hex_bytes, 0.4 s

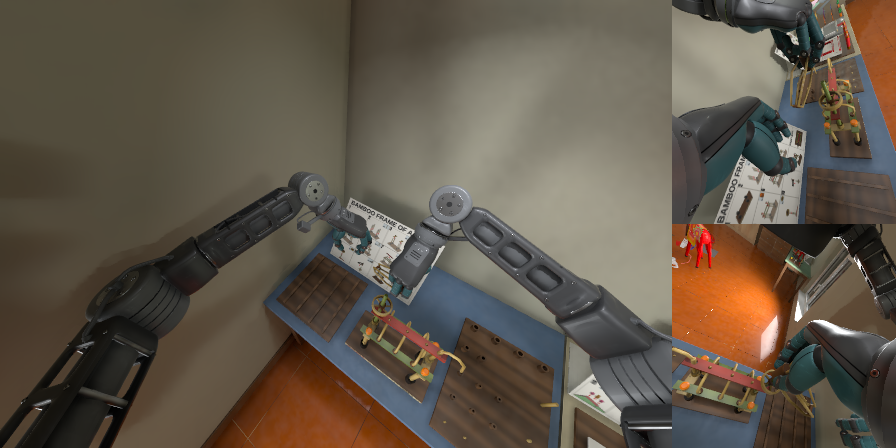R 163 501 226, 2 100 1, -70 2 -71, 11, tips 15 31 125, 24 56 126, 6 57 126, -10 42 58. L 40 524 357, 0 100 0, -99 0 10, 34, tips 15 -22 124, 24 -72 126, 7 -72 125, -10 -40 66. Base. Camera 926, 0 76 65, 100 0 0

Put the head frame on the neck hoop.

6FD8CB8807B97E25B3FFF800800800800800800800800800800800800800800800800800800A46800800800800800800800800800800800800800800800
